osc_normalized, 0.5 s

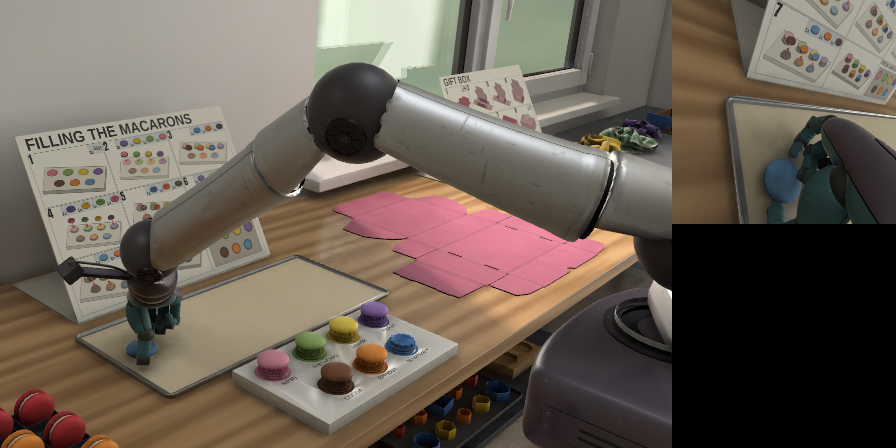R 728 146 2, 0 0 -100, 78 -63 0, 32, tips 16 14 108, 16 79 109, 7 43 74, -10 40 66, -22 39 60. Camera -111 797 599, 57 -74 -34, -77 -63 7

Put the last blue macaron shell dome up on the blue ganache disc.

[-0.002, -0.004, -0.009, 0.000, 0.000, 0.000, 0.49, 0.005, 0.036, -0.006, 0.008, -0.037, -0.007, 0.000, -0.001, -0.009, 0.000, 0.000, -0.011, 0.006, -0.002, -0.009]
